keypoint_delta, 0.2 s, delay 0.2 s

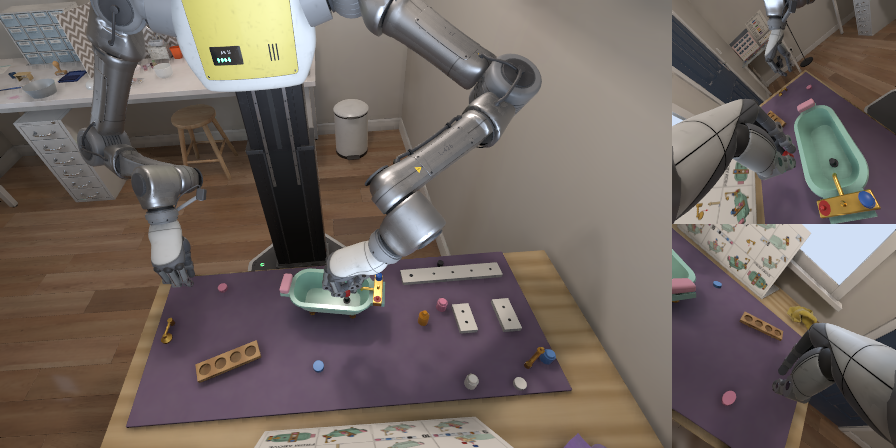R -381 659 477, 0 100 0, 15 0 -99, 2, tips 16 37 134, 17 63 135, 7 47 80, -11 44 71. L -11 611 404, -6 100 -1, 100 6 6, 4, tips 16 -36 135, 25 -54 135, 6 -59 135, -11 -47 60. Base. Camera 780, -4 72 69, 100 5 0

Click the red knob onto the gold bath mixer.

R501500500498500504499500495t500500500i500500500m500500500r500501500 L571518509495499502504499502t496488496i499504499m500508496r500500500 B500500500
